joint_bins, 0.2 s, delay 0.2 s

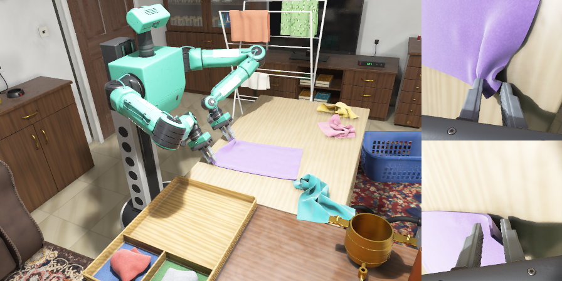R joints 88 27 -122 138 -146 86 32, 415 -99 811, 54 0 -84, -84 0 -54, 24. L joints 91 29 -127 139 32 -83 33, 413 122 810, 54 0 -84, -84 1 -54, 23. Torso joints 586. Base. Camera 1065 -1219 1668, -43 75 -51, 88 46 -7

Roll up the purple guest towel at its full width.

130 130 132 131 143 123 125 67 132 130 131 131 143 135 125 67 130 128 128 128
